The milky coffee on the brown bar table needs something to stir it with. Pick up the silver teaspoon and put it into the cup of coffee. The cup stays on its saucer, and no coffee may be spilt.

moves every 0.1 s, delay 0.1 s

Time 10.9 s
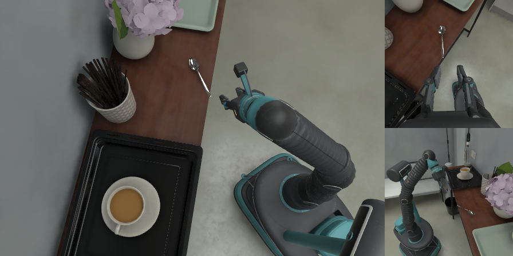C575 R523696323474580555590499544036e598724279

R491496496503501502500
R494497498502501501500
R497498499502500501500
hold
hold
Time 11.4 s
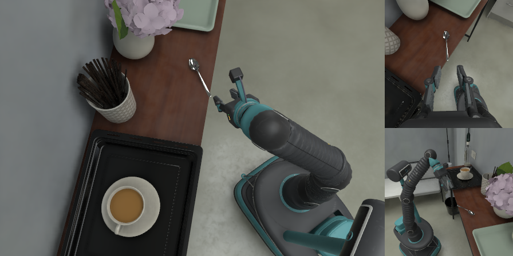C575 R520694322473577558590500543036e596724278

hold
hold
R500501501500500500492
R499503502
R498506504
R496509507
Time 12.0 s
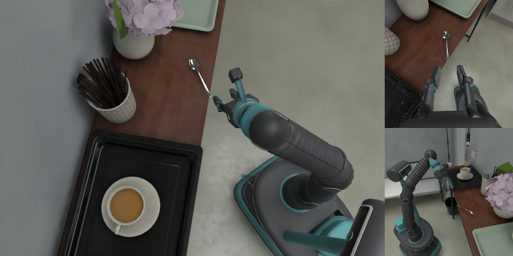C575 R519696323473577558590500543031e597724278

R495511509
R494513511
R493514511
R493515511
R493516512
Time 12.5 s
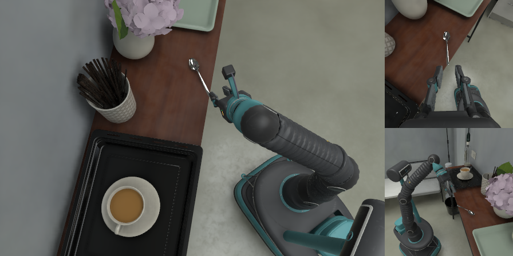C575 R516703328473577558590499543028e601723278

R493517513
R493518513
R494517513
R494515511
R494513510
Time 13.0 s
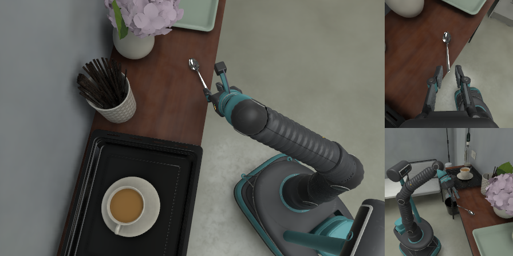C575 R512712335473577558590499543028e603723279

R495511508
R495510507
R497507505
R498504504
hold
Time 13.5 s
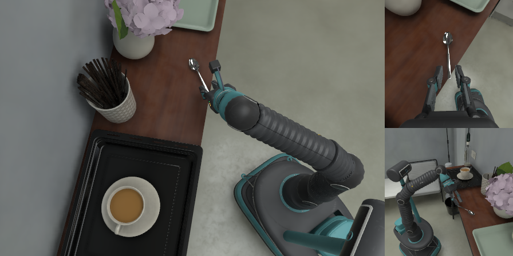C575 R510716338473577558590500543028e603723279

hold
R500500500
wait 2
R500500501
R500501502
R499502504
R498504505
